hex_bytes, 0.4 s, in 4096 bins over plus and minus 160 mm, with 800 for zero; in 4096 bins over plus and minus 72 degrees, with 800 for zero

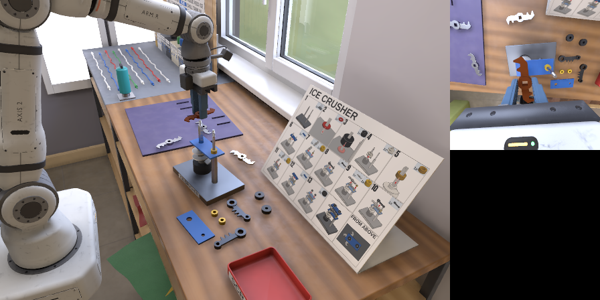R -70 424 850, 0 100 0, 58 0 -81, 27. Camera 643, 0 54 84, 100 0 0

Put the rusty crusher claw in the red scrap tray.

734AED7FE7FC80B668FFF
